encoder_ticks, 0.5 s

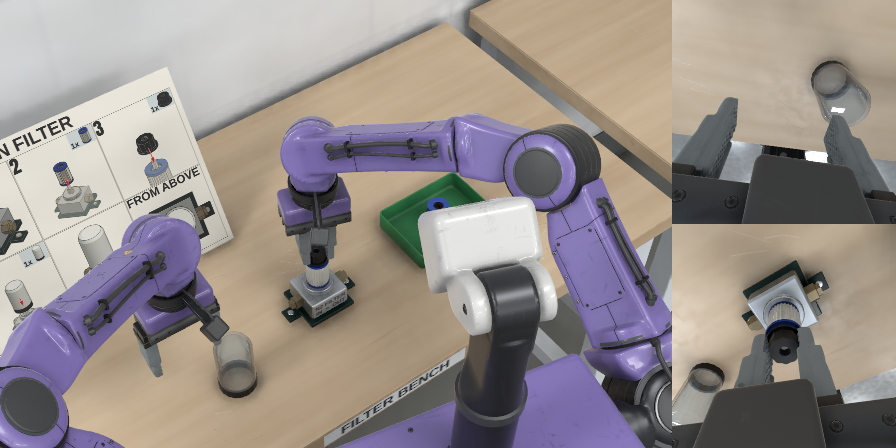R joints 130 0 40 75 -11 -79 71, 552 -28 120, 0 0 -100, -12 -99 0, 25. L joints 150 39 34 114 -29 -80 78, 449 207 144, 0 0 -100, 18 -98 0, 78. Torso joints 655. Base. Camera -369 321 1300, 61 -25 -75, -40 -92 -2
3524,2052,2502,2897,1928,1152,2861,25,3750,2493,2438,3347,1713,1135,2937,78,655,0,0,2048

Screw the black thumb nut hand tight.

3596,1933,2343,2894,2140,1212,3489,0,3748,2493,2438,3345,1714,1135,2935,78,655,0,0,2048
